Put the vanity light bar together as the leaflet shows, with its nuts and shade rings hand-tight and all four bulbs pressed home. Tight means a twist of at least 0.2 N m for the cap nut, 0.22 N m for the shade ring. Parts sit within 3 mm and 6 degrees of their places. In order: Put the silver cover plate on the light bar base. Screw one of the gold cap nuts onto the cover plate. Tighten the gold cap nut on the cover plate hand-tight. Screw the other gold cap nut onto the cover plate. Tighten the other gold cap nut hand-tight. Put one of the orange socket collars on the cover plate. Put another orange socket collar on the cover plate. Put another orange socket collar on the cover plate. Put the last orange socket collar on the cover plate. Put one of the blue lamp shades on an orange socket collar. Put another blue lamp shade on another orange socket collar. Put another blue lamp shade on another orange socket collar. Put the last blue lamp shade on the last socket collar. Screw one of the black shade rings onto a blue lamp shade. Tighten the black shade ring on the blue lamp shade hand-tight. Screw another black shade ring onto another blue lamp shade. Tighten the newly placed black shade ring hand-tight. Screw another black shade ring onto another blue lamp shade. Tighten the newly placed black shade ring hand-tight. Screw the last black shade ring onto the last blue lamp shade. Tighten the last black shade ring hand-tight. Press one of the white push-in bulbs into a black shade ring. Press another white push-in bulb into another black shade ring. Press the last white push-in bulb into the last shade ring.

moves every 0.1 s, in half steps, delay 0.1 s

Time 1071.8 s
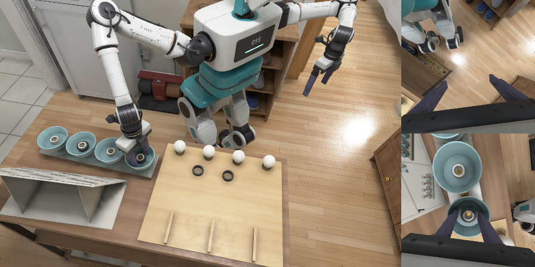C552 R449720383502600502554497584054e432599438 L636695469497600502575501566128e668633539

hold
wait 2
R499500502500456500500
R499500502500412500500
R500502500500398500500e484520512
R500502500500396500500
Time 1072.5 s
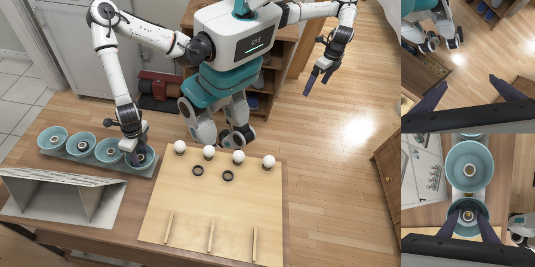C552 R450720384501600503514497599054e430601440 L636694469497600502575501566128e668633539

R500500500500396500500
R500500500500396500500e489518512
R501500498500398500500
R498500499500398500500
R498500499500396500500
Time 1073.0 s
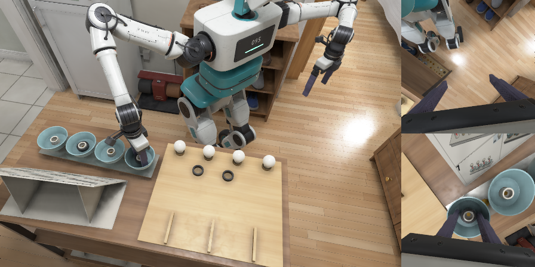C552 R451720385498600503424497565054e427606443 L636695469497600502575501566128e668633539

R500500500500396500500e491516510
R500500500500398500500
R500500500500398500500
R502500501500396500500
R502500501500396500500e492514508
